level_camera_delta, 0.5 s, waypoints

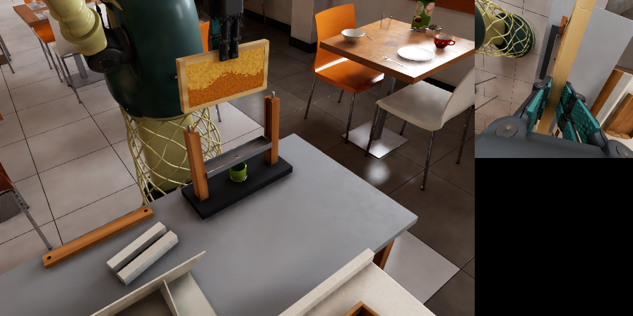R -48 337 834, -5 100 -5, 56 -1 -83, 19. Base. Camera 810, -3 64 77, 100 5 0

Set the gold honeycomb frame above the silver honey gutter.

R515534515500500500487 B500500500
